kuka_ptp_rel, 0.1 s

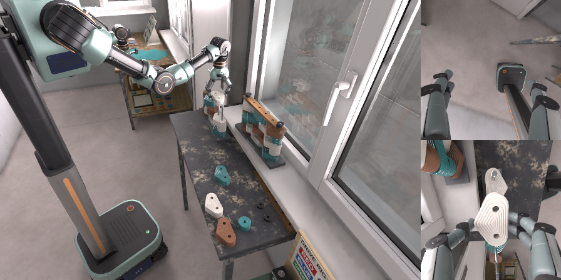R joints 41 1 65 1 -107 -157, 619 -241 200, 0 0 -100, -92 39 0, 52, tips 0 -35 145, 12 34 147, -12 34 146. L joints 5 23 112 25 -115 99, 424 327 176, 0 0 -100, 0 -100 0, 126, tips 0 75 145, 12 -74 147, -12 -74 147. Torso joints 945. Base. Camera -112 -1030 782, 51 59 -62, 76 -65 0

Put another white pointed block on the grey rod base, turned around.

R: PTP_REL {A1 -0.08, A2 -0.01, A3 -0.22, A4 -0.01, A5 0.30, A6 0.00}
R: GRIP(37.3)
